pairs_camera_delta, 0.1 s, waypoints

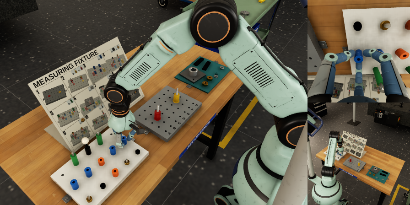R -114 139 921, -2 73 69, -94 22 -26, 24, tips 0 -19 146, 18 10 146, -18 11 146. Base. Camera 1619, 1 -73 -69

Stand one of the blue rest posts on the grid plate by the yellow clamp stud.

position x=+0 y=+0 z=+0 rotation rx=+0.0 ry=+0.4 rz=-0.3 grip=-8 thumb thumb_x=+0 thumb_y=+5 thumb_z=+0 index index_x=-5 index_y=-2 index_z=+0 middle middle_x=+2 middle_y=-1 middle_z=+0 | base forward=+0 left=+0 turn_left=+0.0
